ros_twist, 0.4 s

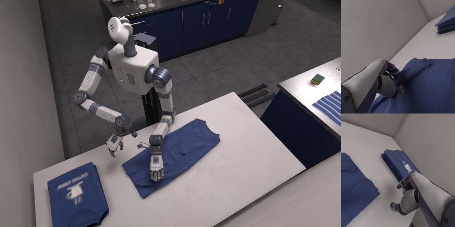R 526 162 127, 8 -1 -100, 99 -12 8, 29, tips 15 16 124, 15 77 126, 7 43 74, -10 41 66, -21 39 60. L 526 417 39, 36 20 -91, -80 -44 -41, 24, tips 15 -29 124, 21 -66 125, 4 -68 125, -13 -67 122, -28 -69 109. Base. Camera 790 669 1183, -52 -27 -81, -47 88 0

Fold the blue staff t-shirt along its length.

right_twist: {linear: {x: 0.000, y: 0.000, z: 0.000}, angular: {x: 0.00, y: 0.00, z: 0.00}}
right_gripper: {position: 0.029}
right_thumb: {thumb_x: 0.000, thumb_y: 0.000, thumb_z: 0.000}
right_index: {index_x: 0.000, index_y: 0.000, index_z: 0.000}
right_middle: {middle_x: 0.000, middle_y: 0.000, middle_z: 0.000}
right_ring: {ring_x: 0.000, ring_y: 0.000, ring_z: 0.000}
right_little: {little_x: 0.000, little_y: 0.000, little_z: 0.000}
left_twist: {linear: {x: -0.002, y: 0.001, z: -0.006}, angular: {x: 0.00, y: 0.00, z: 0.00}}
left_gripper: {position: 0.025}
left_thumb: {thumb_x: 0.000, thumb_y: 0.000, thumb_z: 0.000}
left_index: {index_x: 0.000, index_y: 0.000, index_z: 0.000}
left_middle: {middle_x: 0.000, middle_y: 0.000, middle_z: 0.000}
left_ring: {ring_x: 0.000, ring_y: 0.000, ring_z: 0.000}
left_little: {little_x: 0.000, little_y: 0.000, little_z: 0.000}
cmd_vel: {linear: {x: 0.000, y: 0.000}, angular: {z: 0.000}}
